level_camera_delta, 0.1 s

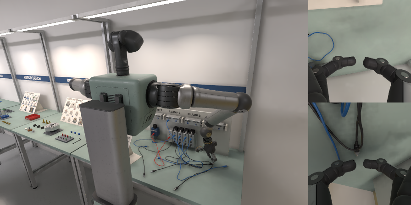R 362 749 986, 24 97 10, -23 -4 97, 11, tips 0 -15 129, 23 103 129, 0 14 130, -23 101 131. L -340 592 1383, 5 100 5, -67 0 75, 11, tips 0 15 129, 23 -103 129, 0 -14 130, -23 -103 129. Base. Camera 793, -2 31 95, 100 5 0

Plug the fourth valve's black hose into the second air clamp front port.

R500503500500500500500t500500500i500500500m500500500r500502498 L500500500500500500501t500500500i500500500m500500500r500500500 B500500500
